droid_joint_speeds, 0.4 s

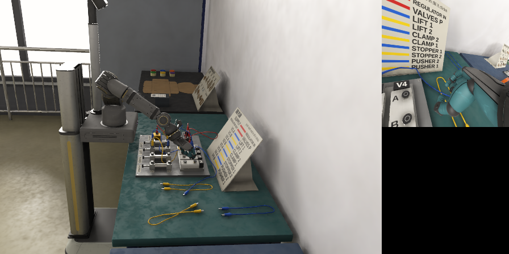R joints 94 55 60 99 105 -21 -124, 460 -352 114, 23 22 -95, 67 -74 -1, 13, tips 14 22 90, 14 57 92, 5 37 62. Torso joints 593. Base. Camera 345 -1685 832, 8 92 -39, 100 -6 6

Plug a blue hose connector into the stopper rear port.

[-0.35, 0.19, -0.25, -0.53, -0.24, -0.29, -0.43, 0.84, 0.000, 0.000, 0.000, 0.000, 0.000, 0.000, 0.000, 0.000, 0.000, 0.000, 0.000, 0.000, 0.000]
